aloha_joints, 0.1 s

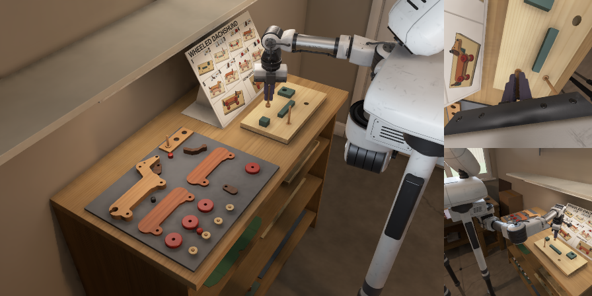R joints 84 101 -88 100 -79 90 -104, 667 -284 101, 1 0 -100, -87 -49 -1, 7. Torso joints 620. Base. Camera 88 900 956, 42 -64 -64, -84 -54 -1
[1.471, 1.758, -1.538, 1.743, -1.382, 1.565, -1.812, 0.06, 0.620, 0.000, 0.000, 0.000]

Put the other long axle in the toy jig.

[1.599, 1.753, -1.529, 1.726, -1.385, 1.582, -1.954, 0.00, 0.620, 0.000, 0.000, 0.000]
